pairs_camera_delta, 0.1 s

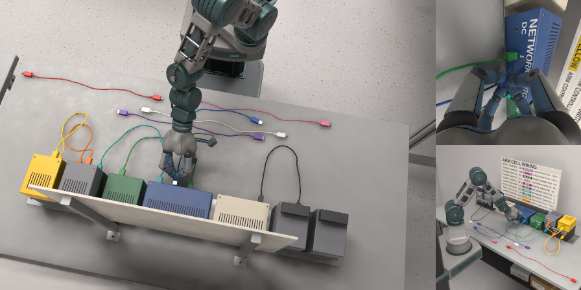R -130 93 1228, -15 88 45, -79 17 -59, 9, tips 0 -19 155, 9 0 151, 0 8 151, -20 0 156. Base. Camera 1248, 1 -34 -94

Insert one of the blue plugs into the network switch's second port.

position x=-1 y=+4 z=-1 rotation rx=+0.0 ry=+0.0 rz=+0.1 grip=-9 thumb thumb_x=+0 thumb_y=+23 thumb_z=-14 index index_x=-23 index_y=+0 index_z=-17 middle middle_x=+0 middle_y=-22 middle_z=-17 ring ring_x=+37 ring_y=+0 ring_z=-26 | base forward=+0 left=+0 turn_left=+0.0
